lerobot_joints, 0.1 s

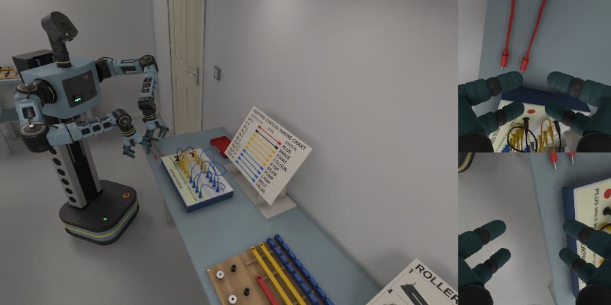R joints 74 45 -77 102 78 -78 23, 512 -129 123, 17 21 -96, 82 52 26, 57, tips 19 -37 119, 19 36 119, -19 37 119, -19 -36 119. L joints 103 21 -117 96 84 -62 -37, 512 50 94, 26 -1 -97, 39 92 10, 22, tips 19 19 109, 19 -19 109, -19 -19 109, -19 19 109. Torso joints 688. Base. Camera 1131 -974 862, -16 80 -58, 96 26 9
{"right_j1.pos": 74.1, "right_j2.pos": 45.0, "right_j3.pos": -77.4, "right_j4.pos": 102.0, "right_j5.pos": 78.1, "right_j6.pos": -77.6, "right_j7.pos": 22.7, "right_grip.pos": 51, "right_thumb_x.pos": 18.6, "right_thumb_y.pos": -36.7, "right_thumb_z.pos": 119.1, "right_index_x.pos": 18.6, "right_index_y.pos": 36.4, "right_index_z.pos": 118.9, "right_middle_x.pos": -18.6, "right_middle_y.pos": 36.6, "right_middle_z.pos": 119.1, "right_ring_x.pos": -18.6, "right_ring_y.pos": -36.2, "right_ring_z.pos": 119.0, "left_j1.pos": 102.6, "left_j2.pos": 20.7, "left_j3.pos": -116.6, "left_j4.pos": 96.0, "left_j5.pos": 84.4, "left_j6.pos": -62.5, "left_j7.pos": -36.6, "left_grip.pos": 20, "left_thumb_x.pos": 18.5, "left_thumb_y.pos": 19.2, "left_thumb_z.pos": 109.3, "left_index_x.pos": 18.6, "left_index_y.pos": -18.8, "left_index_z.pos": 109.1, "left_middle_x.pos": -18.6, "left_middle_y.pos": -18.7, "left_middle_z.pos": 109.1, "left_ring_x.pos": -18.6, "left_ring_y.pos": 19.1, "left_ring_z.pos": 109.3, "t1.pos": 688.1, "forward.pos": 0.0, "left.pos": 0.0, "turn_left.pos": 0.0}

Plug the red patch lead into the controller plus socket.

{"right_j1.pos": 77.2, "right_j2.pos": 37.6, "right_j3.pos": -80.4, "right_j4.pos": 95.4, "right_j5.pos": 79.1, "right_j6.pos": -86.0, "right_j7.pos": 14.5, "right_grip.pos": 51, "right_thumb_x.pos": 18.6, "right_thumb_y.pos": -37.1, "right_thumb_z.pos": 118.8, "right_index_x.pos": 18.6, "right_index_y.pos": 36.2, "right_index_z.pos": 118.6, "right_middle_x.pos": -18.6, "right_middle_y.pos": 37.0, "right_middle_z.pos": 118.8, "right_ring_x.pos": -18.6, "right_ring_y.pos": -36.4, "right_ring_z.pos": 119.0, "left_j1.pos": 96.4, "left_j2.pos": 16.8, "left_j3.pos": -112.7, "left_j4.pos": 80.9, "left_j5.pos": 98.9, "left_j6.pos": -69.9, "left_j7.pos": -68.4, "left_grip.pos": 20, "left_thumb_x.pos": 18.5, "left_thumb_y.pos": 19.4, "left_thumb_z.pos": 109.5, "left_index_x.pos": 18.6, "left_index_y.pos": -18.8, "left_index_z.pos": 109.3, "left_middle_x.pos": -18.6, "left_middle_y.pos": -18.7, "left_middle_z.pos": 109.3, "left_ring_x.pos": -18.6, "left_ring_y.pos": 19.2, "left_ring_z.pos": 109.4, "t1.pos": 688.1, "forward.pos": 0.1, "left.pos": 0.1, "turn_left.pos": 0.0}
